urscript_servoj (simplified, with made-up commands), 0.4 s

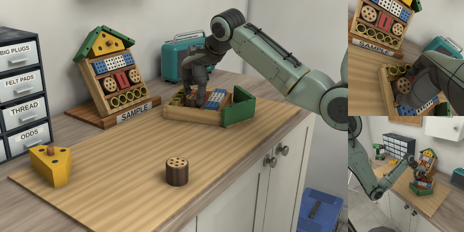R joints -1 3 117 -13 -84 20, 577 -22 80, 1 0 -100, 93 -38 1, 27, tips 19 23 149, 19 86 150, 8 54 76, -13 51 67. Torso joints 776. Base. Camera -59 805 469, 60 -69 -40, -76 -65 0
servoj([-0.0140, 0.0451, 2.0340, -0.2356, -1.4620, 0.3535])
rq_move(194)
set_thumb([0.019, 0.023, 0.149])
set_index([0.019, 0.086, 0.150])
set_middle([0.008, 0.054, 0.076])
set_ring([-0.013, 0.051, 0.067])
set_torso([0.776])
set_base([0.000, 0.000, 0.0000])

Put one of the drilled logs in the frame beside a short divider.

servoj([-0.0142, 0.0374, 2.0186, -0.2366, -1.4392, 0.3593])
rq_move(228)
set_thumb([0.020, 0.041, 0.145])
set_index([0.022, 0.069, 0.146])
set_middle([0.008, 0.053, 0.076])
